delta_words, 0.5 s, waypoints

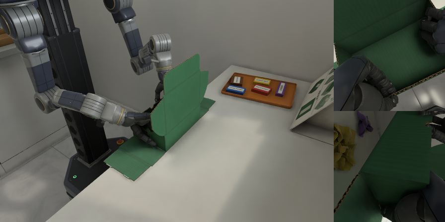R -63 547 602, 56 66 -50, 67 0 75, 0, tips 14 38 125, 20 51 124, 4 52 126, -12 52 122, -28 51 109. L -49 512 776, -44 90 0, -75 -36 56, 0, tips 15 -37 123, 18 -51 125, 5 -53 124, -13 -54 121, -28 -50 109. Base. Camera 565, -2 57 82, 100 4 0

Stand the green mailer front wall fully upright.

R down 9 near 3 tipaway 0t502515495i500497499m500495498r500498499l501498499 L down 2 away 1 tipleft 1 open 12t500508500i502490500m500491501r500490500l499489500 B500500500
